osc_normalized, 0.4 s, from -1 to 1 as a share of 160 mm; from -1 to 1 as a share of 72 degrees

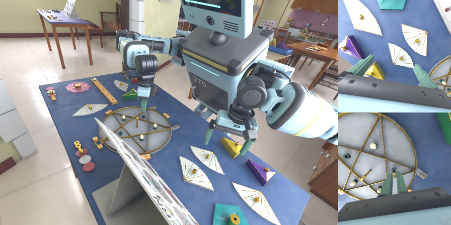R 459 -67 57, 0 0 -100, -65 -76 0, 13. L 381 308 108, 0 0 -100, 57 -82 0, 110. Base. Camera 811 449 495, -58 -57 -58, -76 63 14

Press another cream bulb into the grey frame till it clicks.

[0.001, 0.006, -0.044, 0.000, 0.000, 0.000, 1.00, 0.000, 0.000, 0.000, 0.000, 0.000, 0.000, -1.00, 0.000, 0.000, 0.000]
